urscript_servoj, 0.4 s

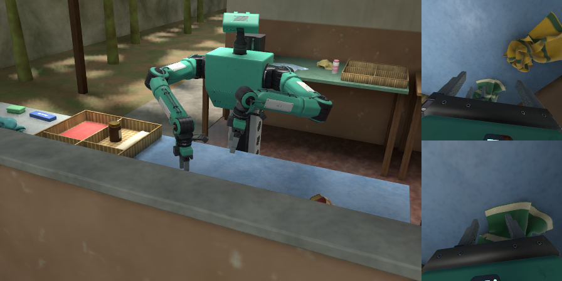R joints 95 4 -112 59 106 -74 98, 710 7 51, 0 -1 -100, 73 69 0, 59. L joints 86 40 -72 87 90 -93 -21, 674 212 203, 8 -20 -98, 92 39 0, 110. Torso joints 554. Base. Camera 2099 734 903, -84 -36 -41, -41 91 2
servoj([1.6552, 0.0746, -1.9609, 1.0356, 1.8422, -1.2907, 1.7181]) # right
rq_move(118) # right
servoj([1.4952, 0.7024, -1.2582, 1.5170, 1.5754, -1.6282, -0.3647]) # left
rq_move(1) # left
set_torso([0.554])
set_base([0.000, 0.000, 0.0000])

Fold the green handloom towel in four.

servoj([1.6752, 0.0684, -1.9918, 1.0377, 1.8768, -1.2786, 1.7134]) # right
rq_move(132) # right
servoj([1.4994, 0.7013, -1.2566, 1.5156, 1.5779, -1.6325, -0.3643]) # left
set_torso([0.551])
set_base([0.000, 0.000, -0.0001])
